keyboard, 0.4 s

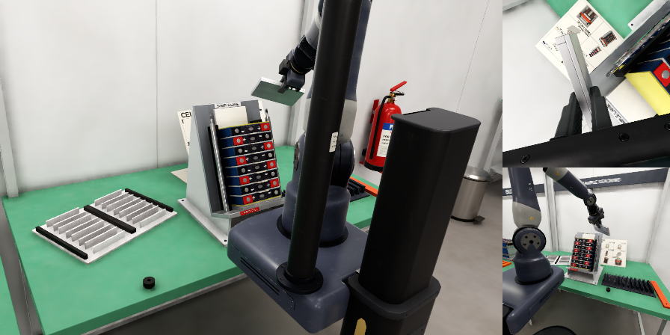R 119 271 1282, -28 67 69, -3 71 -71, 13. Base. Camera 704, 3 40 92, 100 -8 0

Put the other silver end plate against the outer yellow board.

> a64 r8 s45 i7 q12 l1 x13
